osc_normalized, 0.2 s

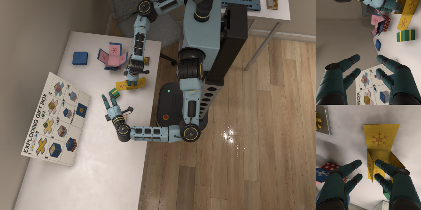R 385 112 855, 25 -16 -96, -26 94 -22, 28, tips 19 -22 131, 19 22 131, -19 22 131, -19 -22 131. L 454 318 1000, 55 -81 -20, -6 20 -98, 35, tips 18 26 131, 19 -26 131, -19 -26 131, -19 26 131. Base. Camera 165 760 2118, 3 -37 -93, -99 -13 2

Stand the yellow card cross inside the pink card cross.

[0.000, 0.000, 0.000, 0.000, 0.000, 0.000, 0.60, 0.000, 0.033, 0.000, 0.000, -0.027, 0.003, 0.000, -0.025, 0.000, 0.000, 0.026, 0.000, 0.000, 0.000, 0.000, 0.000, 0.000, 0.000, 0.37, 0.000, 0.000, 0.000, 0.000, 0.000, 0.000, 0.000, 0.000, 0.000, 0.000, 0.000, 0.000, 0.000, 0.000, 0.000]
